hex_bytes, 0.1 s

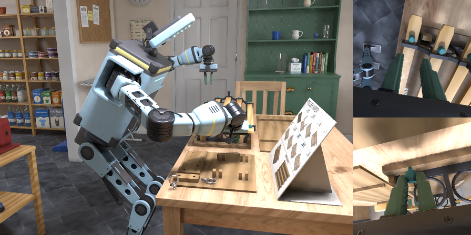R 254 423 1348, 16 71 69, -98 1 22, 14. L 204 264 2068, 0 100 0, 98 0 -22, 26. Base. Camera 1250, 0 23 97, 100 2 0

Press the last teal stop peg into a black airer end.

72084975B800800800FFF800800800800800800C47800800800
